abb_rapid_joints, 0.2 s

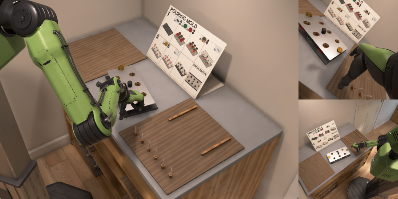R joints -36 41 118 -53 60, 300 -360 106, 0 -1 -100, 89 -46 0, 72, tips 15 -12 123, 15 106 124, 6 44 74, -10 40 66. Torso joints 936. Base. Camera -604 -755 1120, 68 24 -69, 35 -94 1
MoveAbsJ [-36.2,40.6,117.5,-53.5,60.2], vmax, fine, tool0;
g_MoveTo 72.2;
Set_thumb [15.0,-12.3,123.0];
Set_index [15.3,105.9,123.6];
Set_middle [6.3,43.9,74.2];
Set_ring [-10.0,39.9,65.9];
Set_torso [936.5];
Set_base [0.0,0.0,0.0];

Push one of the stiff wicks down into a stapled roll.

MoveAbsJ [-36.2,40.5,117.5,-53.6,60.0], vmax, fine, tool0;
g_MoveTo 72.0;
Set_thumb [15.4,-12.5,122.6];
Set_index [15.2,105.8,123.6];
Set_middle [6.7,43.7,74.2];
Set_ring [-10.0,39.9,66.1];
Set_base [-0.1,0.0,-3.9];
